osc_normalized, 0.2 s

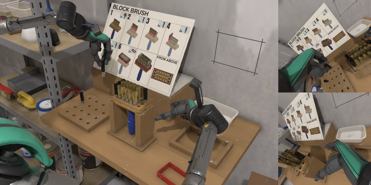R 615 -165 146, -19 86 -47, 98 13 -17, 96, tips 15 -12 123, 21 106 124, 4 106 125, -12 107 122, -28 104 102. L 580 91 268, 5 4 -100, -100 0 -6, 4, tips 15 -37 124, 24 -58 126, 6 -55 125, -10 -43 56, -22 -42 51. Base. Camera -27 -575 692, 66 54 -53, 63 -78 -1

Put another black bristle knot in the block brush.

[0.000, 0.000, 0.000, 0.000, 0.000, 0.000, -1.00, 0.000, 0.000, 0.000, 0.000, 0.000, 0.000, 0.000, 0.000, 0.000, 0.000, 0.000, 0.000, 0.000, 0.000, 0.000, -0.080, -0.209, 0.108, 0.034, -0.025, 0.001, 1.00, 0.000, 0.000, 0.000, 0.000, 0.000, 0.000, 0.000, 0.000, 0.000, 0.000, 0.000, 0.000, 0.000, 0.000, 0.000, 0.000, 0.000, 0.000]
